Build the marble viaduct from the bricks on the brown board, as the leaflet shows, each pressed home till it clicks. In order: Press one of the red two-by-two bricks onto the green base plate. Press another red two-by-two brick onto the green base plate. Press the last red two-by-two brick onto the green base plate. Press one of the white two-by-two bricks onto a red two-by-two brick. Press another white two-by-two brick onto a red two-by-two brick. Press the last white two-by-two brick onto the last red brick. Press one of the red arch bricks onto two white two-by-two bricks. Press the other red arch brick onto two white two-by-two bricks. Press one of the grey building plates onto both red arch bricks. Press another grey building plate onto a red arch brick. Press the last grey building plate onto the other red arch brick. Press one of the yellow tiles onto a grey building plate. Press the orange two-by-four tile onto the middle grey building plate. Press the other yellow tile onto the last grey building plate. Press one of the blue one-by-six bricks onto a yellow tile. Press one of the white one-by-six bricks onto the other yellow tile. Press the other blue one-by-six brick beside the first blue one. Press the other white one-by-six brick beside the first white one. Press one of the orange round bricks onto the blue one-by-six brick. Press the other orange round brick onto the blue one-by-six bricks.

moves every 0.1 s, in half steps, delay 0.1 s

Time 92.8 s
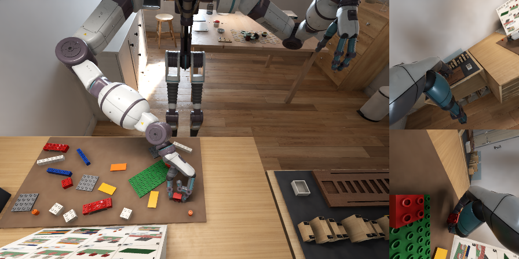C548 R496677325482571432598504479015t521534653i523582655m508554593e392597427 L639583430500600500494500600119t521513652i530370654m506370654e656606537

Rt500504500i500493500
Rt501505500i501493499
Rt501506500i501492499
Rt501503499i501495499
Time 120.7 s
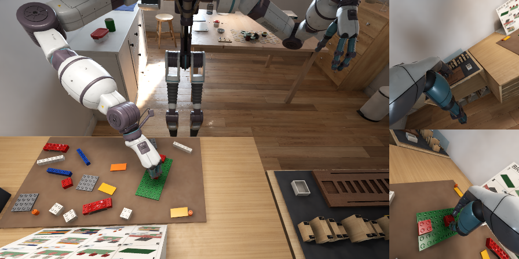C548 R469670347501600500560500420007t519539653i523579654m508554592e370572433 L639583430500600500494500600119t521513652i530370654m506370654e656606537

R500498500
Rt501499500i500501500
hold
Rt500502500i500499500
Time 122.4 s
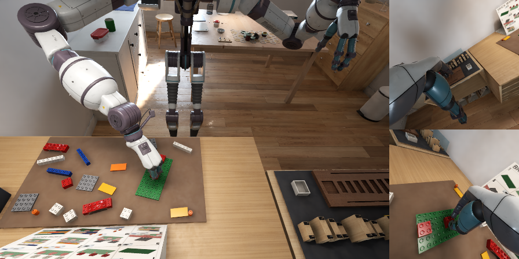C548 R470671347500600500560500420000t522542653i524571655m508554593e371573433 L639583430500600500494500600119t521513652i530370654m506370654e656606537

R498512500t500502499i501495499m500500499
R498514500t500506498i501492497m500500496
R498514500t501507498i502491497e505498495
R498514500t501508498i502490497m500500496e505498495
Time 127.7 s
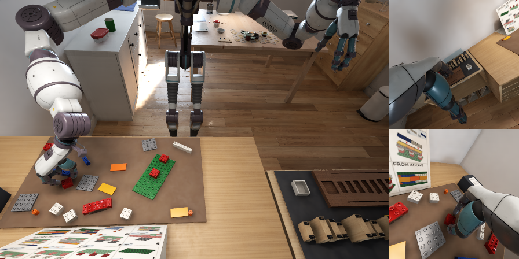C548 R387672337500600500415500447020t521530653i522586654m509554593e358578447 L639583430500600500494500600119t521513652i530370654m506370654e656606537

R494528499
R498522500
R500512500
hold
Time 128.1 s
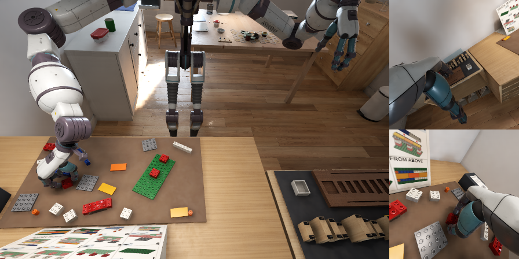C548 R386677336500600500415500448020t521530653i522586654m509554593e359580446 L639583430500600500494500600119t521513652i530370654m506370654e656606537

R500500500
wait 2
Rt500504500i500498500
Rt500506500i500496500
hold
Rt500505500i500496500
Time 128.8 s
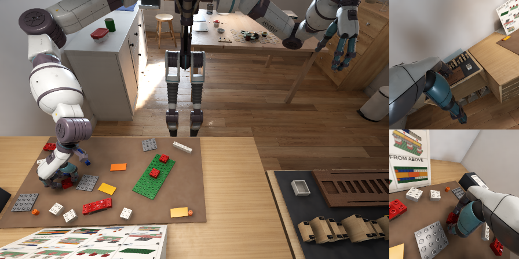C548 R386678336500600499415500448016t521533653i523584655m509554593e359581446 L639583430500600500494500600119t521513652i530370654m506370654e656606537

Rt500502499i500498499
Rt501504499i501496499m500500496
hold
Rt501506499i501495499m500500496
Rm500500496
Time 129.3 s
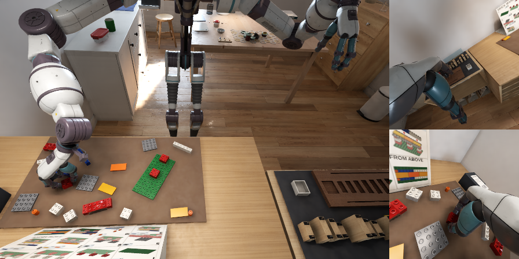C548 R386678336500600499415500448014t521535653i523583654m509554591e359581446 L639583430500600500494500600119t521513652i530370654m506370654e656606537

Rt500505499m500500496
Rm500500496
R500490500m500500496
R502474500500498500500
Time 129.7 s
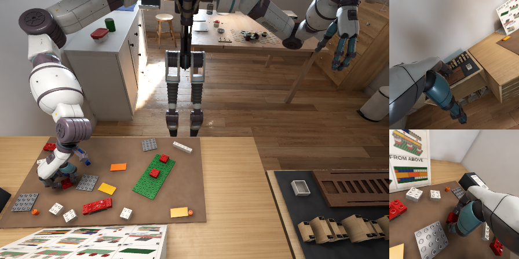C548 R386678336500600499415500448014t521535653i523583654m509555585e359581446 L639583430500600500494500600119t521513652i530370654m506370654e656606537

R514464498500486500500e488478504
R536468497500470500500e487476506
R556478497500454500500e487482508
R570488495502444500500
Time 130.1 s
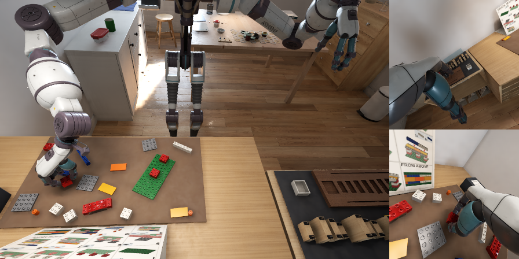C548 R389672336500600499421499439014t521535653i523583654m509555582e357577447 L639583430500600500494500600119t521513652i530370654m506370654e656606537

R574494492502440498500
R574496492500438498500
R574496492498436498500e494490503
R576494494500436498500e499486496
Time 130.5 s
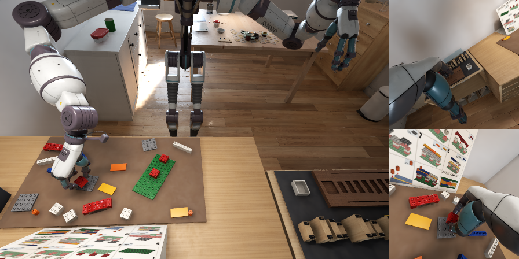C548 R404670334499600500453500412013t521535653i523583654m509555582e356576448 L639583430500600500494500600119t521513652i530370654m506370654e656606537

R576494492500438498500e505488491
R576496492500438498500e508490487
R576500492500438498500e514490482
R576498492499438496500e519488475
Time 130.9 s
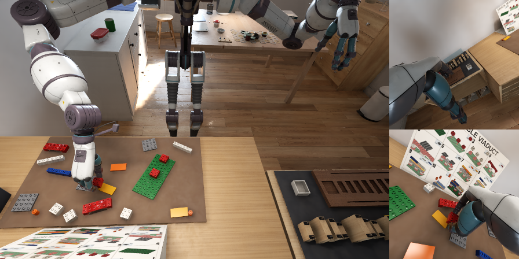C548 R420669333499600500498500400013t521535653i523583654m509555582e357573446 L639583430500600500494500600119t521513652i530370654m506370654e656606537

R578498492499438496500
R576502492502438498500
R574502492502440498500e539484457
R567502491500444498500e541494460
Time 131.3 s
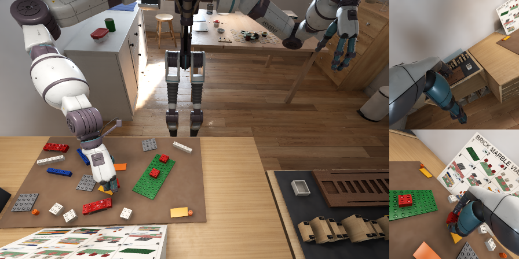C548 R437669332499600500543500410013t521535653i523583654m509555582e362570440 L639583430500600500494500600119t521513652i530370654m506370654e656606537

R563506492500448498500e542516468
R563504492500448498500e545534472
R562508494502450498500e547544472
R554508495502456498500e545542476
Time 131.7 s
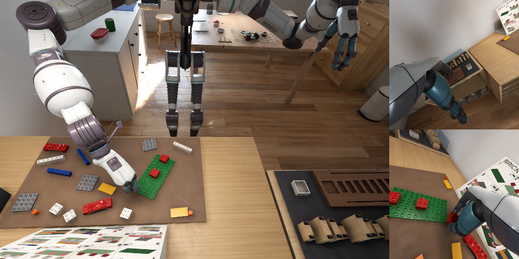C548 R451669330500600500575500434013t521535653i523583654m509555582e371572432 L639583430500600500494500600119t521513652i530370654m506370654e656606537

R544508496500464498500e540532481
R530510496498474500500
R518520502500484500500t502505499
R508516501
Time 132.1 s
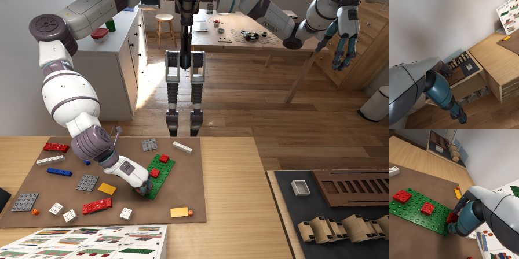C548 R461671329501600500590499456013t521535653i523583654m509555582e380579428 L639583430500600500494500600119t521513652i530370654m506370654e656606537

R502510500500498500500
R500506498
hold
R500502500
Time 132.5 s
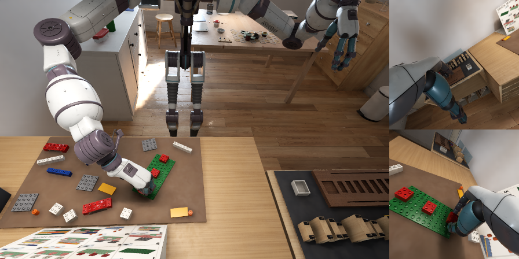C548 R462674329501600500591499459013t522535653i523583654m509555582e382582427 L639583430500600500494500600119t521513652i530370654m506370654e656606537

hold
hold
hold
hold
R500502500500498502500
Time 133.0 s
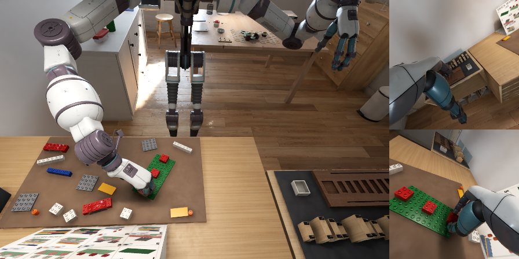C548 R462674329501600500591499459013t523535653i523583654m509555582e382582427 L639583430500600500494500600119t521513652i530370654m506370654e656606537

R500504502498496502500
R500504502
R498506500500498500500
R500506500
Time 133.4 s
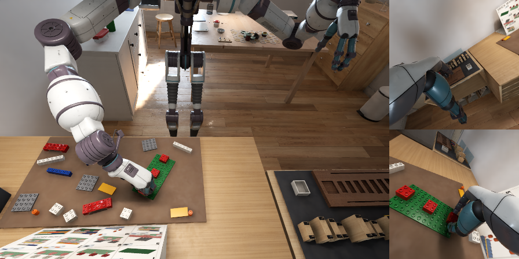C548 R462675329500600499592500461013t523535653i523583654m509555582e382582427 L639583430500600500494500600119t521513652i530370654m506370654e656606537

Rt499505499
R500504500
hold
R500504500
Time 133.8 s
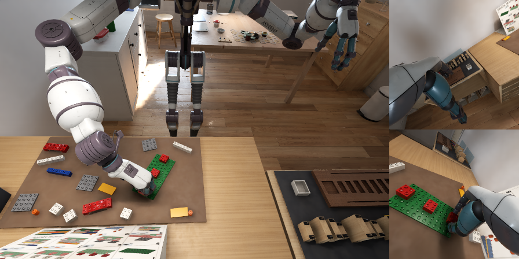C548 R461675329500600499592500461013t522535653i523583654m509555582e382583427 L639583430500600500494500600119t521513652i530370654m506370654e656606537

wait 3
R500502500
R502502500500502500500
R502502502
R502502502500502500500
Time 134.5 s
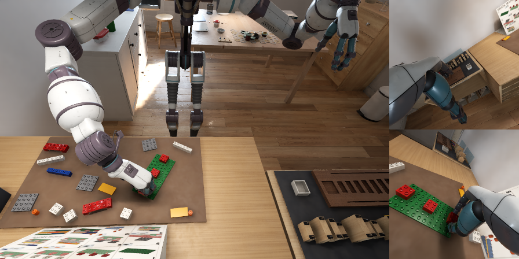C548 R462675329500600499592500461013t521535653i523583654m509555582e382583427 L639583430500600500494500600119t521513652i530370654m506370654e656606537

R500502500
hold
R500504500
hold
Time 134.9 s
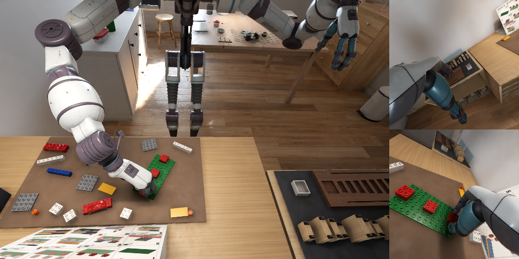C548 R462676329500600499592500460013t521535653i523583654m509555582e382583427 L639583430500600500494500600119t521513652i530370654m506370654e656606537

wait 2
R500500500t501503500i500498500
Rt500501500i500500501
R500498500t500499500i500501500
R500496500
R500486500t500499500i500501499
R500476500t500499500
R500470500
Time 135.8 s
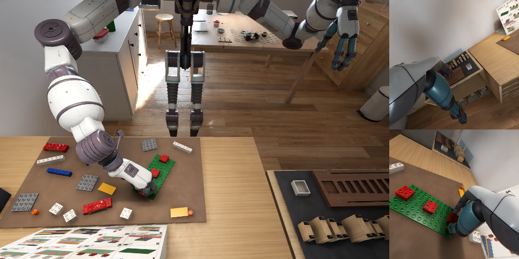C548 R462675329500600499592500460016t521534653i523585654m509555582e382582427 L639583430500600500494500600119t521513652i530370654m506370654e656606537

R500474502t500497500m500500503
R500484500m500500507
Rm500500507
Rm500500506
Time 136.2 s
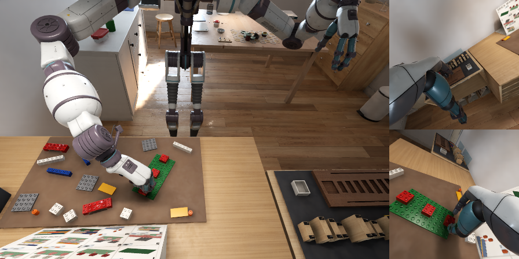C548 R462669329500600499592500460018t521531653i523585654m509554585e380579428 L639583430500600500494500600119t521513652i530370654m506370654e656606537

hold
Rt500503500i499501501m500500503
Rt501506500i500498501
Rt500506500i500497501
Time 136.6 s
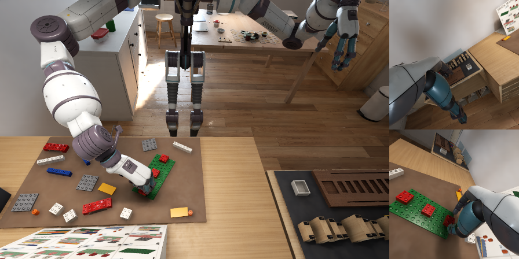C548 R462669329500600499592500460019t521531653i523586654m509554591e380579428 L639583430500600500494500600119t521513652i530370654m506370654e656606537

R502502500t500505500i501494500
Rt500504500i501493500
Rt500504500i501493500
Rt500504500i501494500
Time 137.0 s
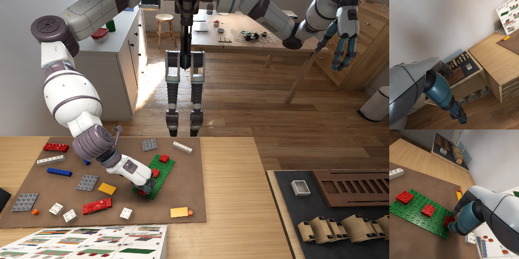C548 R462669329500600499592500460009t521538653i523580655m509554592e380580428 L639583430500600500494500600119t521513652i530370654m506370654e656606537

R500500500502500500500t500504500i501494500
Rt500505500i501494500e503494496
R502502498t500505500i500494500
Rt499505500i500494500
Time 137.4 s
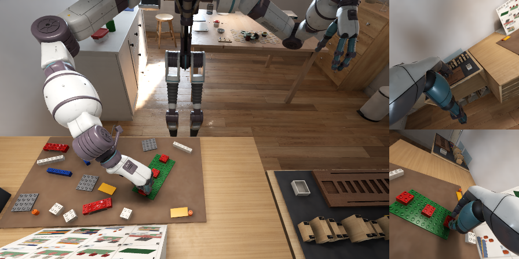C548 R462669329500600500592500460002t522542653i524574655m509554593e381579427 L639583430500600500494500600119t521513652i530370654m506370654e656606537

Rt500505500i501494500
Rt500505500
Rt500502499i500496499
Rt501511496i502487496m500500498
